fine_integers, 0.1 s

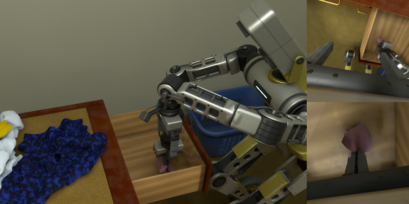R 437 -80 609, 0 -11 -99, -100 0 0, 4. L 518 116 940, 0 0 -100, 0 -100 0, 110. Camera 853 943 1802, -25 -74 -62, -95 31 3
43679,-7951,60870,21658,-21698,1157,354,51832,11551,94001,-31414,-12,-5,11000

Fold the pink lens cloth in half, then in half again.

43695,-7928,61352,21643,-21684,1146,0,51831,11555,93997,-31409,-10,-4,11000
